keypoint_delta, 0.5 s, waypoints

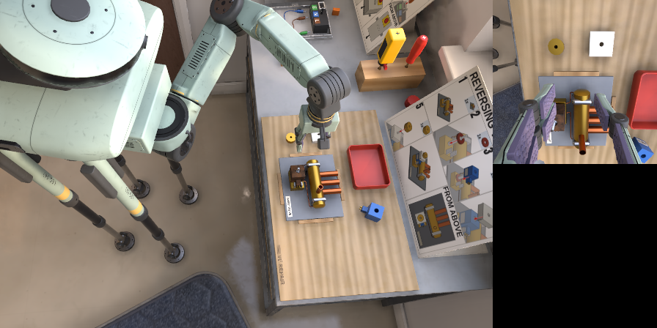R 175 925 471, 0 100 0, 100 0 7, 50. Base. Camera 1053, 0 92 40, 100 0 0

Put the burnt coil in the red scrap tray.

R472499445499500500499501500 B500500500
